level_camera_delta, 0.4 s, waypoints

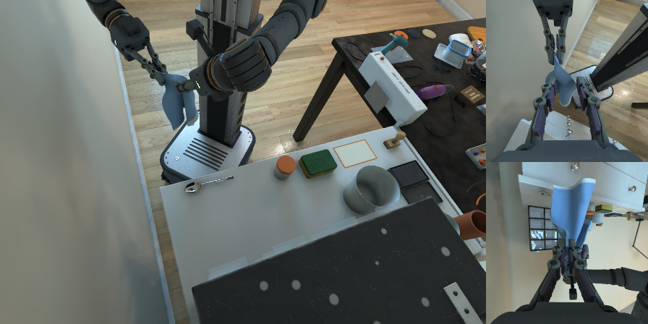R -139 471 481, 67 34 -67, 71 0 71, 3. L -70 448 445, -49 71 50, 71 0 70, 35. Camera 1450, 11 87 47, 99 -13 0

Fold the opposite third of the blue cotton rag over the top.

R499501502500500500501 L507496488500500500500
